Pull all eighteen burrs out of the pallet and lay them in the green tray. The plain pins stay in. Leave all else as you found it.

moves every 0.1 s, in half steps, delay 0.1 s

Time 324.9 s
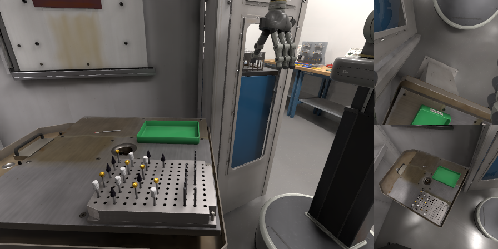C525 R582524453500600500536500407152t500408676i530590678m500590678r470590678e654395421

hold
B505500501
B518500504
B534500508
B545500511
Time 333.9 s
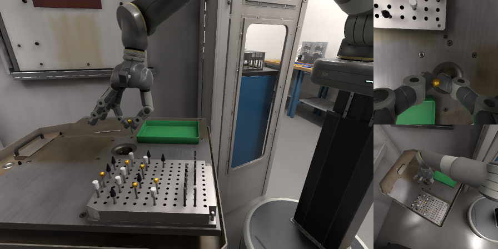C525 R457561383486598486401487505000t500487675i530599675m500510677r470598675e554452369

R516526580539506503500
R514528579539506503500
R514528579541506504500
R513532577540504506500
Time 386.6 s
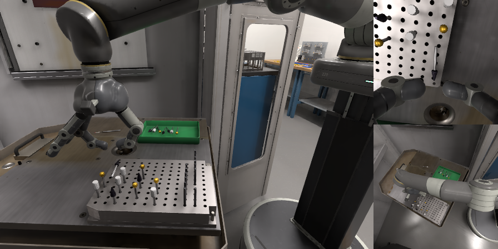C525 R453566354500600500400500493020t500476658i530625657m500519659r470623659e548476365

R500536500t500501500r500505496
R500546500i500504496r500505496
R500548500
R498542499
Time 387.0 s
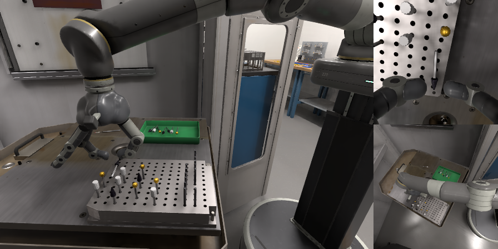C525 R453574354501600500400501493020t500477658i530622660m500520660r470625657e548480365

R500532500
R502522501
R502512501
R500504500
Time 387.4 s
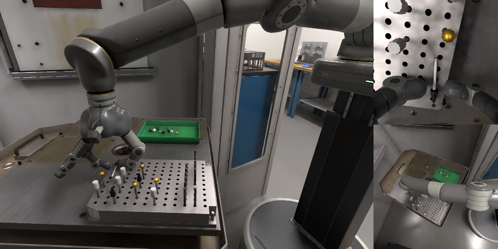C525 R453581354501600500400501493020t500477658i530622660m500520660r470623658e547484366

hold
Rt500504500i500503497m500496500
Rt500505500m500495500
Rm500495500
R500498500t500504500m500495500
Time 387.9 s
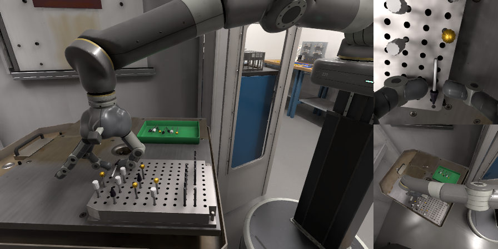C525 R453581354501600500400500493015t500479658i530621660m500518660r470623658e547484366

Rt500503500m500495500
Rt500503500m500495500
Rt500504500m500495500
Rt500504500m500495500
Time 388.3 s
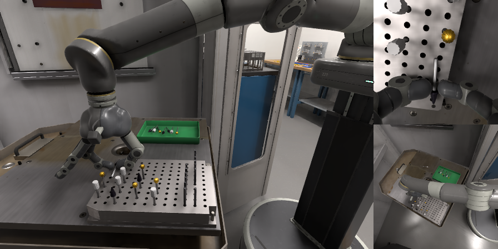C525 R453581354500600500400500493006t500483658i530621660m500512660r470623658e547484366

Rt500504500m500496500
Rt500504500
Rt500500499m500499499
Rt500501498i500502498m500496497r500499500
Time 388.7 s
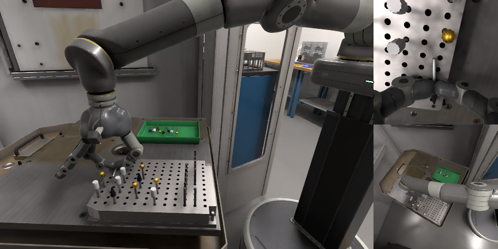C525 R453581354500600500400500493000t500486658i530621660m500508661r470623658e547484366

Rt500502498i500498502m500495497r500495504
Ri500495504r500493506
Ri500494505r500494504
Ri500494504r500496503
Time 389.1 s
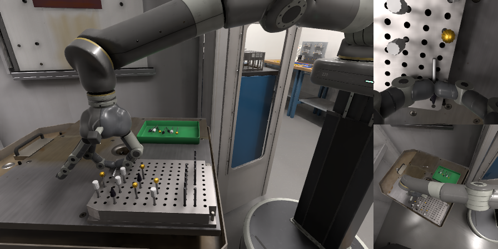C525 R453581354500600500400500493000t500487657i530618663m500507659r470616664e547484366

Ri500495504
Ri500496503r500494504
Ri500495503r500496503
R500494500i500499501
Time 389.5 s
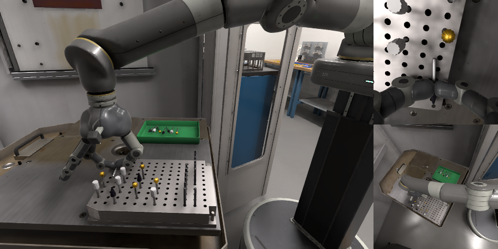C525 R453581354501600500400500493000t500487657i530612667m500507659r470612668e547484366

R500486500r500498501
R500480500i500498501r500501499
R500480500i500499501e507490492
R500478500r500499501
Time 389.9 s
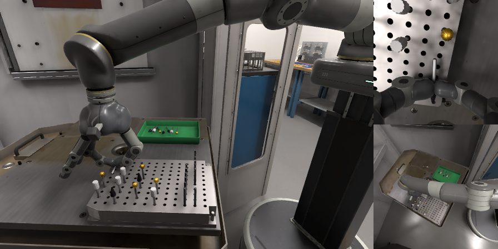C525 R453578354500600500400500493000t500487657i530610669m500507660r470608670e547482366

R503476499i500499501r500497502
R502464501t500503499i500500499m500496498r500497501
R502454501i500501499r500501499
R500468500r500499500
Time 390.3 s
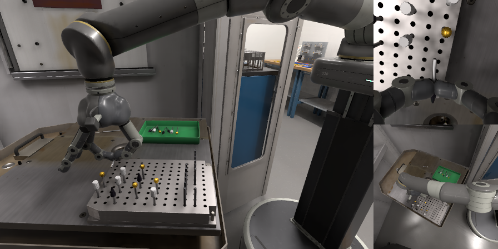C525 R453572354500600500400500493000t500487658i530609670m500507660r470606671e548479364

R500488500r500496502
hold
Rr500496502
R503500503r500496502
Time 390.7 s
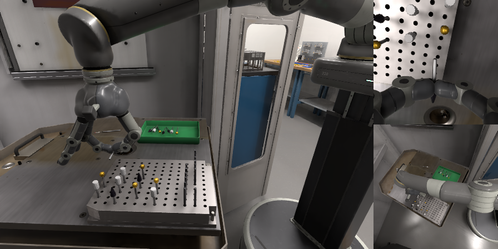C525 R453568354500600500400500493000t500487658i530606671m500507660r470604672e549476364

R509496522
R516490544
R522486568499502502500
R527488580501504504500
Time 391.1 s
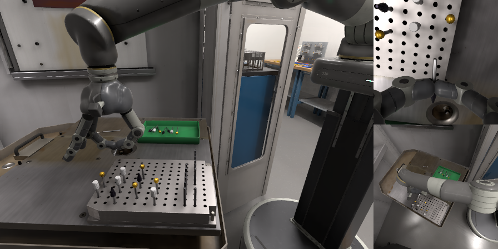C525 R454568357501600500400500493000t500487658i530606671m500507660r470601674e550472364

R531494585501504504500
R532498588501504503500
R530502589501506503500e508464513
R528506589501506503500e505472515
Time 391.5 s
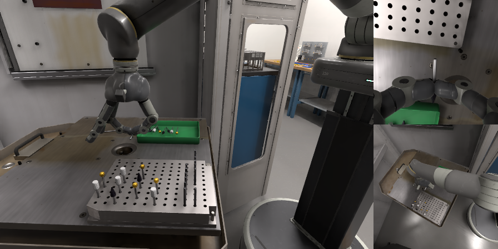C525 R461566377497600499400497496000t500487658i530606671m500507660r470600674e553458365

R530514587501504503500e503474520
R530520587501504504500e499478527
R528528587501506504500e496486530
R528536582501506503500e489496530
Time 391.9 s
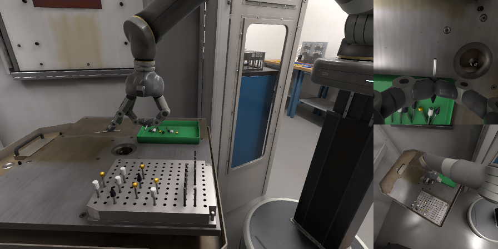C525 R468569396494600499400494500000t500487658i530606671m500507660r470600674e554452370

R525552573501504503500e483508530
R520564558501502503500e479520529
R512566536499502502500e480530520
R506558519
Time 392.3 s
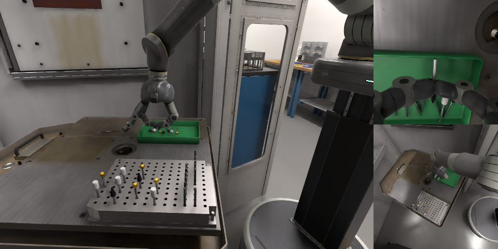C525 R473580412492600500400492503000t500487658i530606671m500507660r470600674e551454377

R504538506
R502518501t500502499i500503498m500497499
R500506500t500501500i500501499m500499500
R500504500t500499500i500501500m500501500
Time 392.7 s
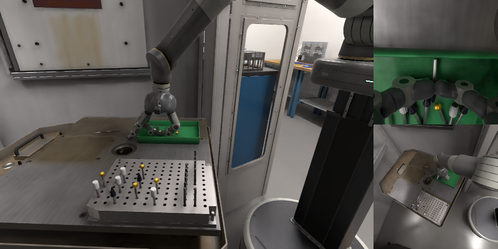C525 R474589415492600499400492503000t500487658i530606671m500507660r470600674e548459379

Rt500498500m500502500
Rt500496500m500504500
Rt500495500i500502499m500506500r500502499
R500496500i500510493r500513493
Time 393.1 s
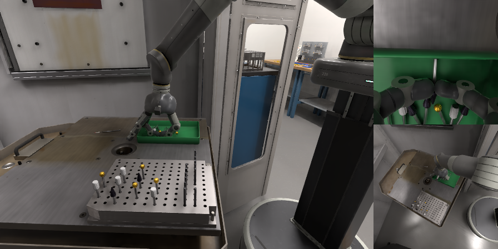C525 R474589415492600500400492503000t500485658i530606671m500509660r470600674e548459379

R501476498t500490500i500513491m500512500r500516490
R499452496t500493500i500509493r500515489
R499430491i500508493r500507494
R499420485496500501500r500507494
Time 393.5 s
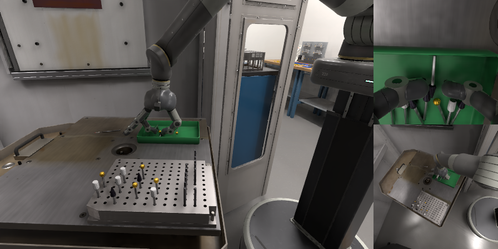C525 R474584414491600500400491503018t500478658i530617664m500519660r470613667e549455378

R498416476491500501500i500510491
R498420465487498500500
R499432451487498500500e525462496
R499444442487498500500i500505496r500506495e523470489
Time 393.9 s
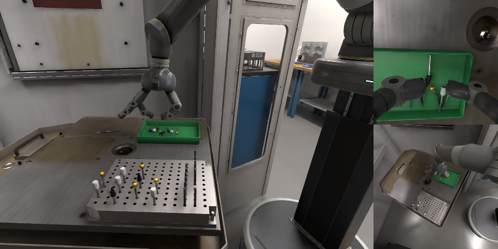C525 R473566409490599494401490503023t500476658i530619662m500523660r470614666e555444379

R499462449489500500500i500505496
R497476467494500500500i500505496
R498492482i500502498r500506495
hold
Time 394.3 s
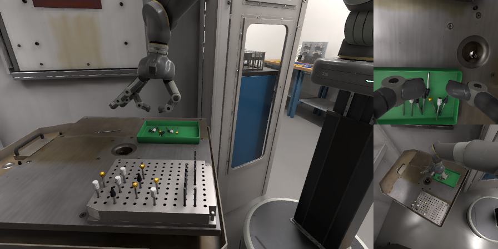C525 R473557398490599487401490503024t500475658i530624658m500523660r470616665e559439377

R500500500
Rr500505496
Rr500505496
Rr500505496
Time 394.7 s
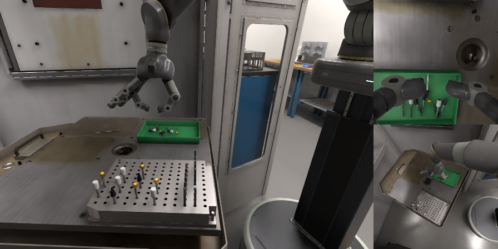C525 R473557398490599487401490503024t500475658i530624657m500523660r470618663e559439376

Rt500497503m500503503
Rt500483514m500517513r500502498
Rt500462521m500541520r500502498
Rt500446517m500555515
